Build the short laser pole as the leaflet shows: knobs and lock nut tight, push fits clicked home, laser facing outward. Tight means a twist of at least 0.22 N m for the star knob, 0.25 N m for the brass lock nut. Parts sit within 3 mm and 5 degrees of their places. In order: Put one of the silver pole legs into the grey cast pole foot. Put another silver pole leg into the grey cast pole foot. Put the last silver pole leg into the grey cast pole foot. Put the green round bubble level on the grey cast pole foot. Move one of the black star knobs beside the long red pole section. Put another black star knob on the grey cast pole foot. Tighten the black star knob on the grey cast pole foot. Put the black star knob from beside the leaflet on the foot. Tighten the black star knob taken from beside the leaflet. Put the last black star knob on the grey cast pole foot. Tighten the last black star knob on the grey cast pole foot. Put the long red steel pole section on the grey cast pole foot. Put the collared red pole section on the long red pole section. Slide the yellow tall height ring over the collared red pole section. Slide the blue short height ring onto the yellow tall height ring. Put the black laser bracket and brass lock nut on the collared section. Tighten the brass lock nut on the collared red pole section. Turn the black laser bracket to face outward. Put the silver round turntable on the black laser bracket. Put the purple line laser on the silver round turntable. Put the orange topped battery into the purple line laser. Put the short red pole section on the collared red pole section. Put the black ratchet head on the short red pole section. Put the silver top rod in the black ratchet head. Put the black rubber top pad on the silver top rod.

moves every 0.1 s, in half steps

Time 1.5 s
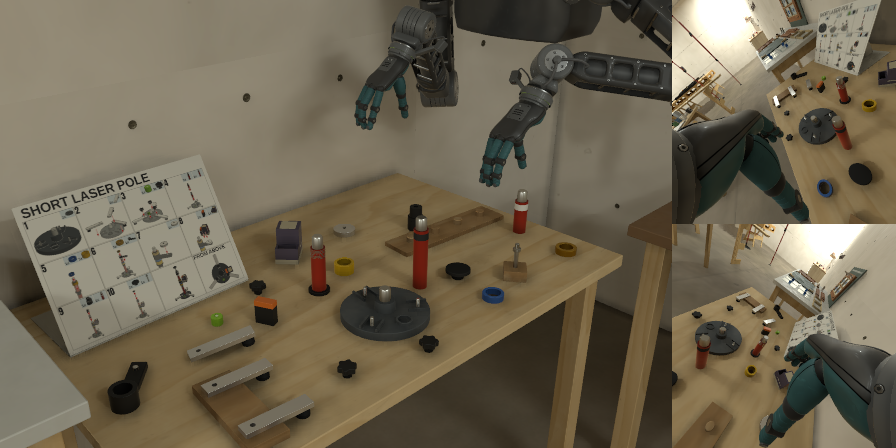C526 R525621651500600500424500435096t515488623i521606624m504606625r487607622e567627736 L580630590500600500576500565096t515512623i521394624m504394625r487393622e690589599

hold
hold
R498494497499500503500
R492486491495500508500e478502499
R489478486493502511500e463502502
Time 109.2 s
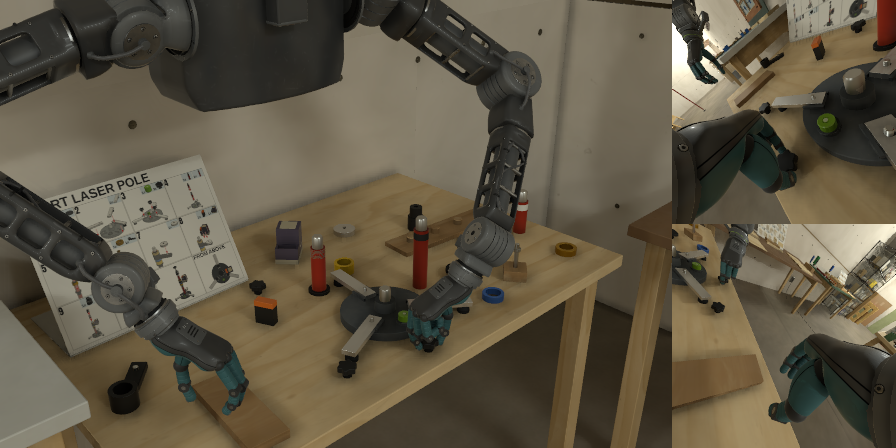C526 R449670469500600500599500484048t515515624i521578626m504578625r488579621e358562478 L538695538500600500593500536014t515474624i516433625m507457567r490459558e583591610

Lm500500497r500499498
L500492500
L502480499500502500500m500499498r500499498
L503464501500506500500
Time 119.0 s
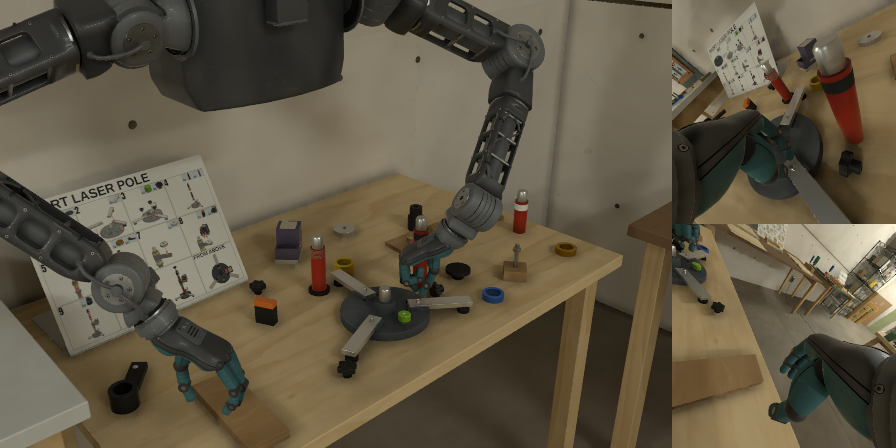C526 R449670469500600500599500484048t515515624i521578626m504578625r488579621e358562478 L537686571500600500598500480000t506460623i525446623m507455569r490457561e588580624

Lt498496500i503503499
Lt492508501i507493502
Lt490511501i507489502
Lt493511501i506490502
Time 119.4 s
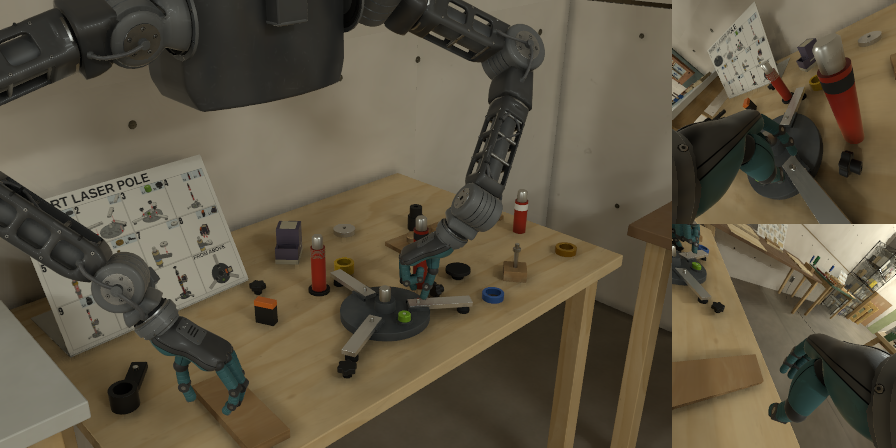C526 R449670469500600500599500484048t515515624i521578626m504578625r488579621e358562478 L537686571500600500598500480005t498467624i533439625m507455569r490457561e588580624

Lt502510501i498491501
Lt512510500i489491500
Lt518509500i483492500
Lt516504500i486497500
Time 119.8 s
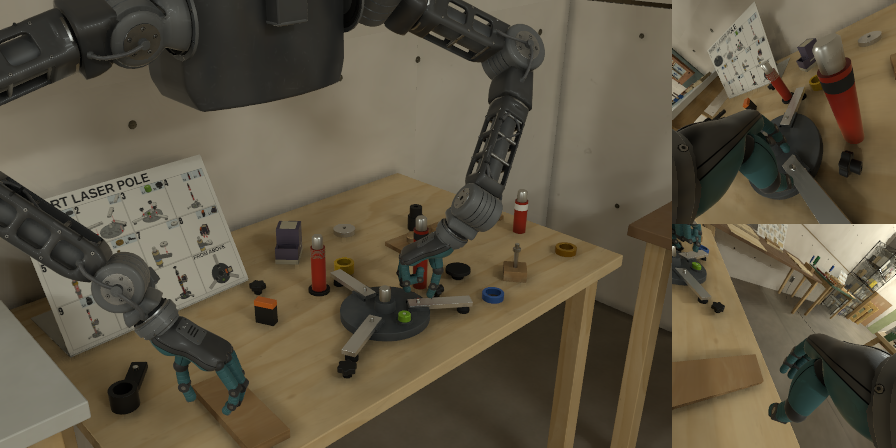C526 R449670469500600500599500484048t515515624i521578626m504578625r488579621e358562478 L537686571500600500598500480021t512477625i519429625m507455569r490457561e588580624

Lt509498499i493503499
Lt503491499i498510499
Lt501488498i501513498
Lt497490498
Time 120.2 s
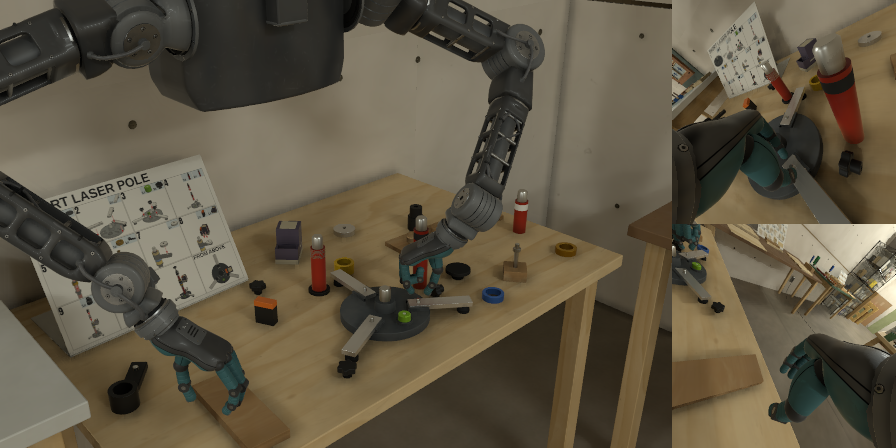C526 R449670469500600500599500484048t515515624i521578626m504578625r488579621e358562478 L537686571500600500598500480006t518468623i516440624m507455569r490457561e588580624

Li502506499
Lt496497499i502502499
Lt496498500i504501499
Lt495497500i505501499
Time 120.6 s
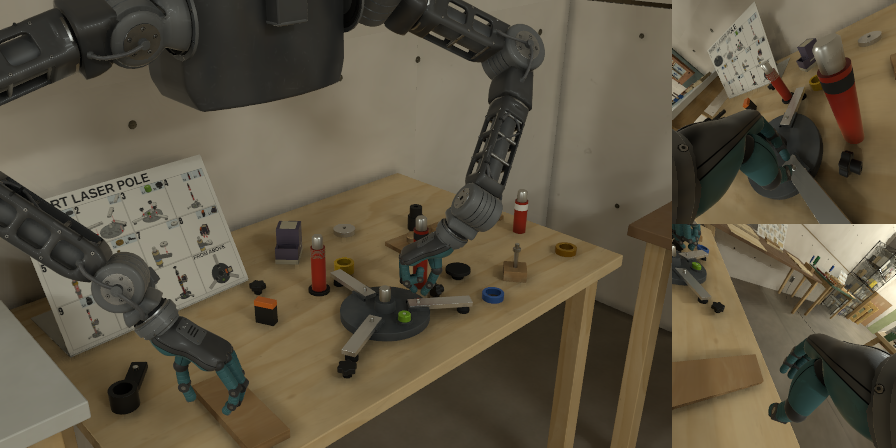C526 R449670469500600500599500484048t515515624i521578626m504578625r488579621e358562478 L537686571500600500598500480000t512464622i520443622m507455569r490457561e588580624

Lt494497500i505502500
Lt495496500i505503500
Lt496496501i504504500
Lt497496501i503504500
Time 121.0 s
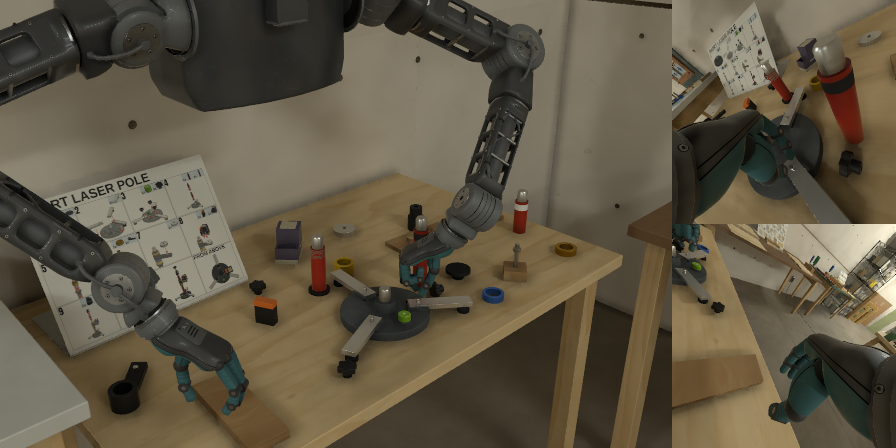C526 R449670469500600500599500484048t515515624i521578626m504578625r488579621e358562478 L537686571500600500598500480000t506459623i526447622m507455569r490457561e588580624

Lt493507502i506494503
Lt491510501i507490502
Lt492510501i506490502
L500502500t499508500i501492500
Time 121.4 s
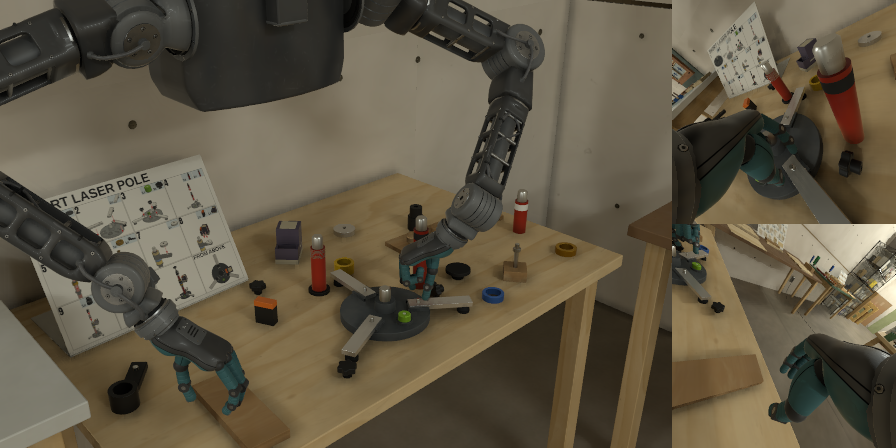C526 R449670469500600500599500484048t515515624i521578626m504578625r488579621e358562478 L537686571500600500598500480008t496469625i533438625m507455569r490457561e588580624

Lt509509500i493491500
Lt517509500i485492500
Lt517507499i483495500
Lt511501499i489501500
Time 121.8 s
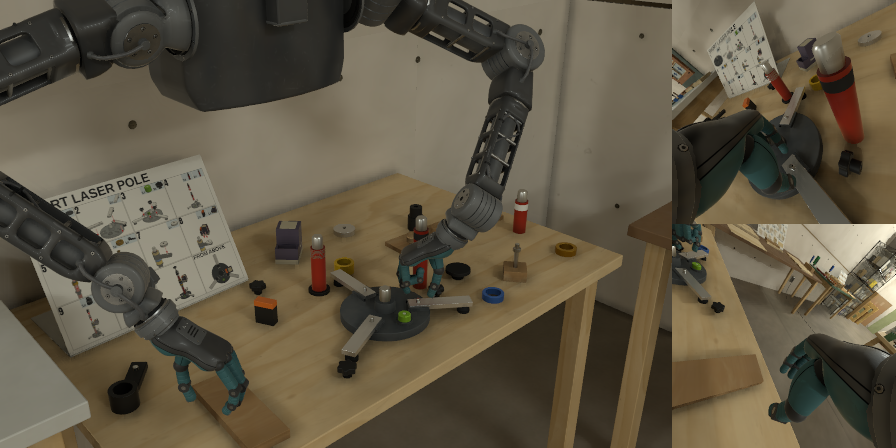C526 R449670469500600500599500484048t515515624i521578626m504578625r488579621e358562478 L537687571500600500598500480021t515478624i517429625m507455569r490457561e587580624

Lt505493499i496507499
Lt502488498i501512498
Lt498489498i502512498
Lt497493499
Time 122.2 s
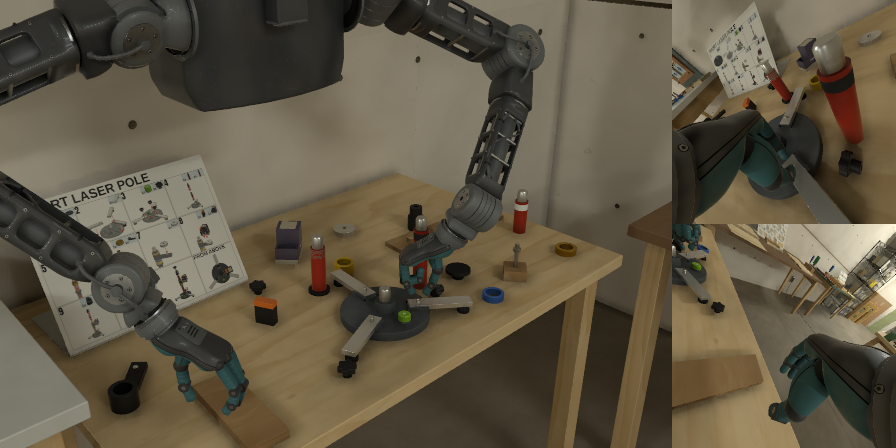C526 R449670469500600500599500484048t515515624i521578626m504578625r488579621e358562478 L537687571500600500598500480004t516467622i516441623m507455569r490457561e587580624

Lt496497500i502504499
Lt496498500i503501499
Lt495497500i504501500
Lt495496500i505501500
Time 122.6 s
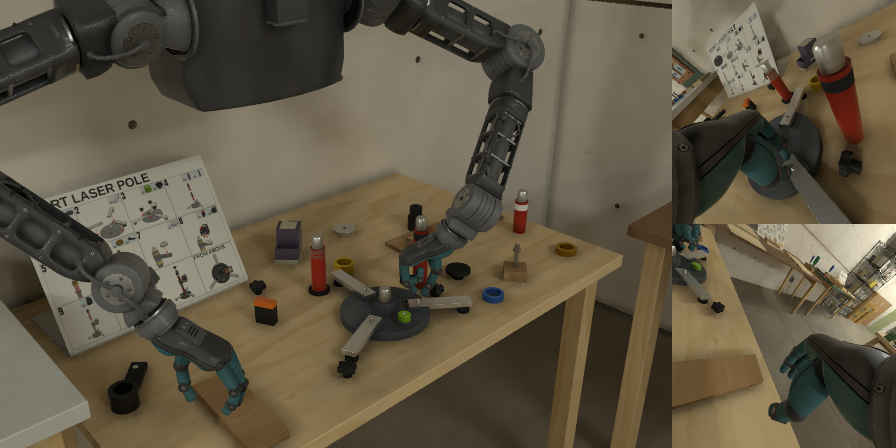C526 R449670469500600500599500484048t515515624i521578626m504578625r488579621e358562478 L537687571500600500598500480000t511463622i520443622m507455569r490457561e587580624

Lt495496500i505503500
Lt496496500i505504500
Lt497496500i504504500
Lt493506502i507494503
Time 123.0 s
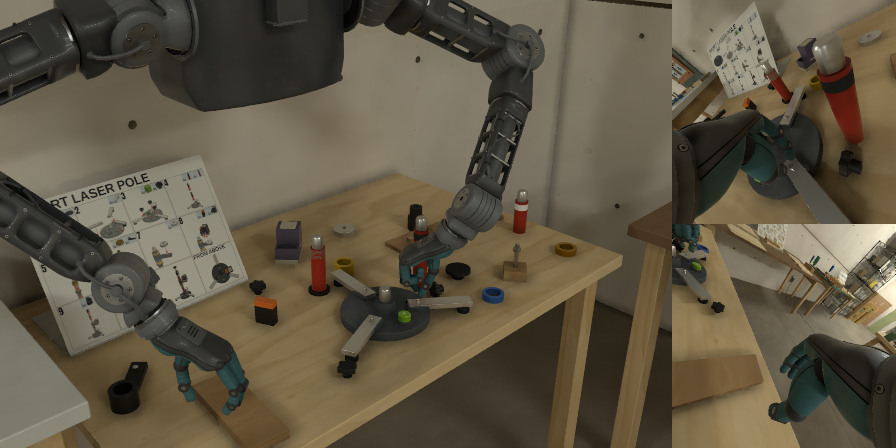C526 R449670469500600500599500484048t515515624i521578626m504578625r488579621e358562478 L537687571500600500598500480000t505459623i527447623m507455569r490457561e587580624

Lt492509502i507492503
Lt491509501i506491502
Lt497507500i503494500
Lt505508500i495492500
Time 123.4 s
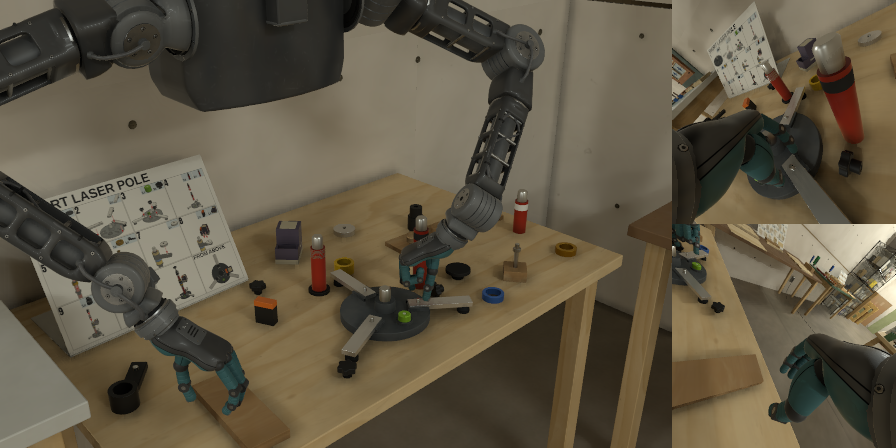C526 R449670469500600500599500484048t515515624i521578626m504578625r488579621e358562478 L537687571500600500598500480009t497470624i533437625m507455569r490457561e587580624

Lt514509500i487491500
Lt518508500i483493500
Lt514503499i487498499
Lt507496499i494505499
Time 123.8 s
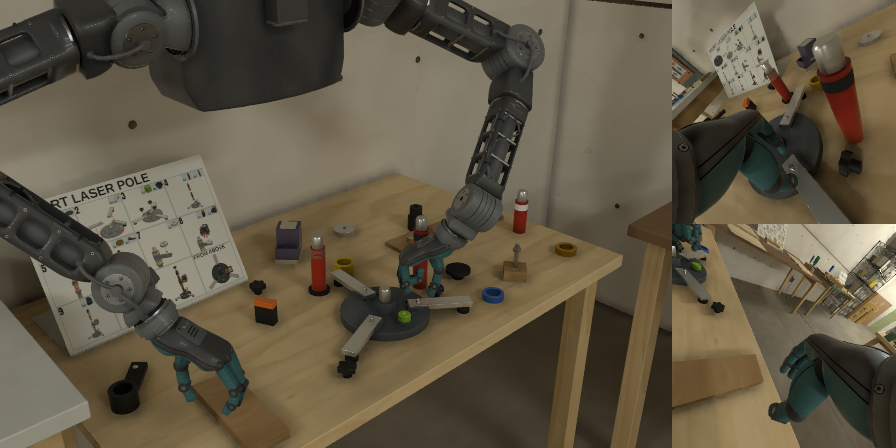C526 R449670469500600500599500484048t515515624i521578626m504578625r488579621e358562478 L537687571500600500598500480020t516477624i515429625m507455569r490457561e587580624

Lt502490498i499510498
Lt500488498i501512498
Lt498491499
Lt497495499i502505499
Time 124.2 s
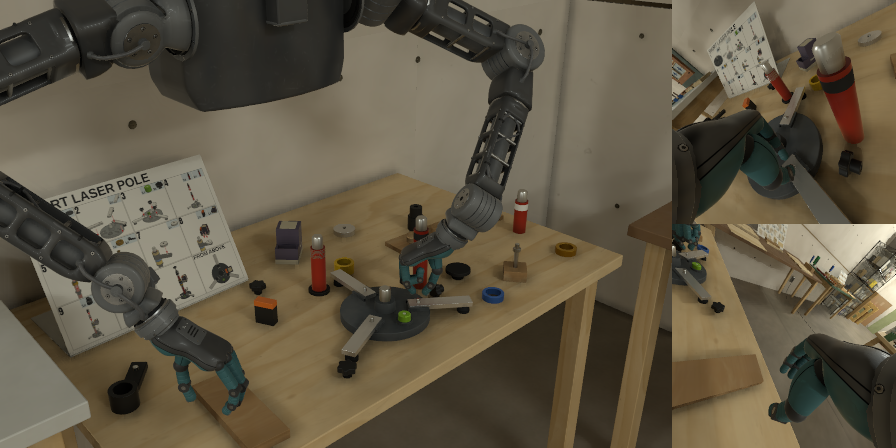C526 R449670469500600500599500484048t515515624i521578626m504578625r488579621e358562478 L537687571500600500598500480002t516465623i516441623m507455569r490457561e587580624

Lt496498500i503503500
Lt495498500i504502500
Lt495497500i505502500
Lt494496500i505502499
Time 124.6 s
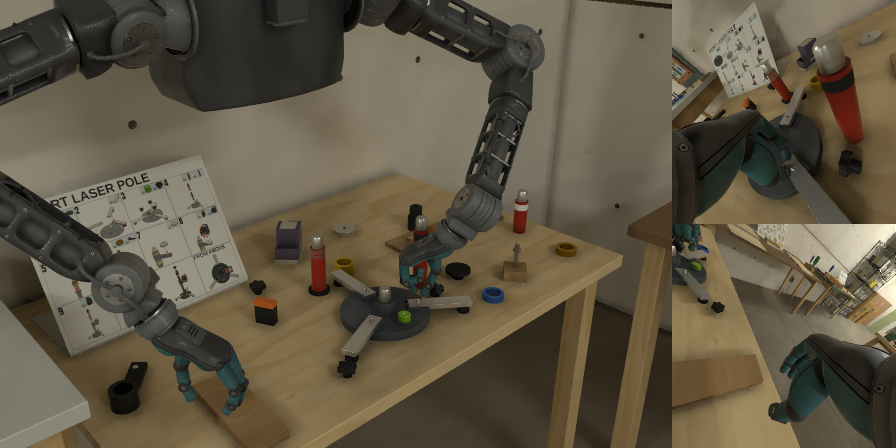C526 R449670469500600500599500484048t515515624i521578626m504578625r488579621e358562478 L537687571500600500598500480000t510463622i522444623m507455569r490457561e587580624

Lt495496500i505503499
Lt496496501i504504500
Lt498496500
Lt493507502i507493503
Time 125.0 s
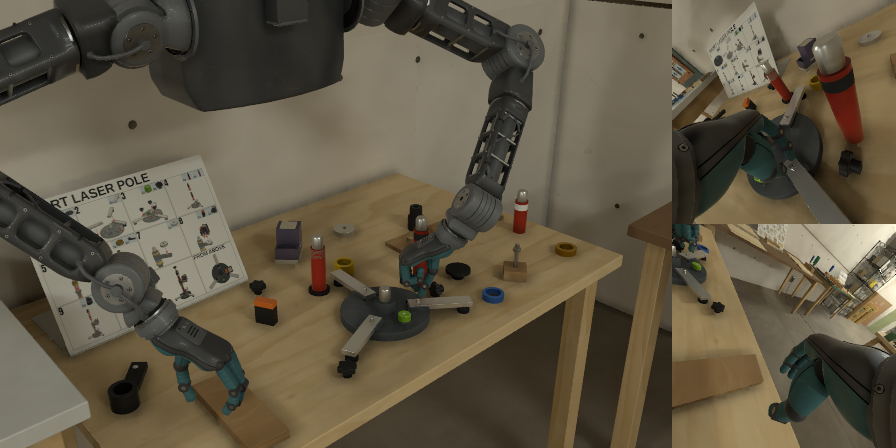C526 R449670469500600500599500484048t515515624i521578626m504578625r488579621e358562478 L537687571500600500598500480000t505458623i527448623m507455569r490457561e587580624

Lt491511501i508490502
Lt493511501i507491502
Lt501509500i499492500
Lt510510500i490491500
